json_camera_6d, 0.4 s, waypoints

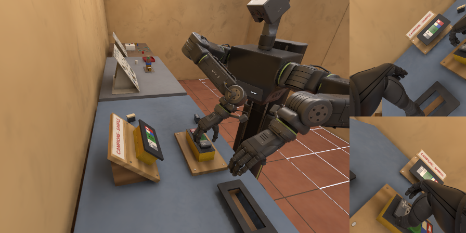R 121 94 707, -5 86 51, -96 10 -25, 53, tips 13 6 105, 20 72 106, 5 72 105, -8 34 55, -18 33 48. L 200 133 501, -4 86 52, 98 -8 20, 81, tips 13 10 103, 18 -89 104, 3 -90 105, -11 -90 102, -24 -88 86. Base. Camera 539, 4 -86 -51
{"right": {"position": [0.121, 0.094, 0.707], "rotation": [0.261, 0.507, -0.821, -0.964, 0.097, -0.247], "gripper": 0.053, "thumb": [0.013, 0.006, 0.105], "index": [0.020, 0.072, 0.106], "middle": [0.005, 0.072, 0.105], "ring": [-0.008, 0.034, 0.055], "little": [-0.018, 0.033, 0.048]}, "left": {"position": [0.200, 0.133, 0.501], "rotation": [-0.211, -0.512, 0.833, 0.977, -0.077, 0.200], "gripper": 0.081, "thumb": [0.013, 0.010, 0.103], "index": [0.018, -0.089, 0.104], "middle": [0.003, -0.090, 0.105], "ring": [-0.011, -0.090, 0.102], "little": [-0.024, -0.088, 0.086]}, "base": [0.000, 0.000, 0.000]}

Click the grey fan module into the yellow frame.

{"right": {"position": [0.120, 0.092, 0.706], "rotation": [0.260, 0.508, -0.821, -0.965, 0.096, -0.246], "gripper": 0.048, "thumb": [0.013, 0.010, 0.105], "index": [0.020, 0.071, 0.106], "middle": [0.005, 0.070, 0.105], "ring": [-0.008, 0.034, 0.054], "little": [-0.017, 0.033, 0.050]}, "left": {"position": [0.200, 0.133, 0.501], "rotation": [-0.211, -0.511, 0.834, 0.977, -0.078, 0.199], "gripper": 0.081, "thumb": [0.013, 0.010, 0.103], "index": [0.018, -0.089, 0.104], "middle": [0.003, -0.090, 0.105], "ring": [-0.011, -0.090, 0.102], "little": [-0.024, -0.088, 0.086]}, "base": [0.000, 0.000, 0.000]}
